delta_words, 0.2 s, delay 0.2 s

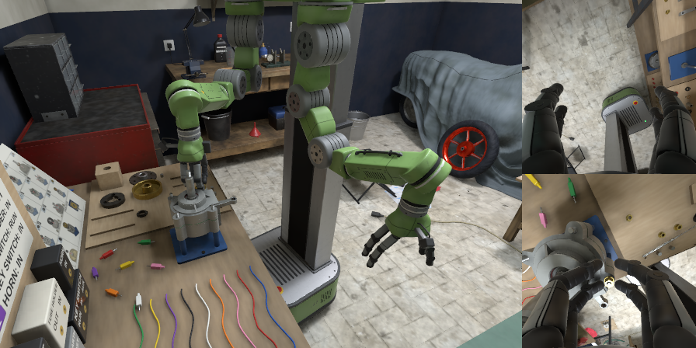R -193 482 737, 1 100 1, 4 -1 100, 16, tips 18 -16 147, 18 16 146, -18 16 147, -18 -16 146. L 340 576 535, 0 100 0, -100 0 -3, 126, tips 18 74 147, 18 -74 147, -18 -74 147, -18 74 147. Base. Camera 645, 0 52 85, 100 1 0

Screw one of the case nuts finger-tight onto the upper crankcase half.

R down 1 away 1 tipaway 0 close 11t500506500i500495500m500495500r500504500 L right 0 B500500500
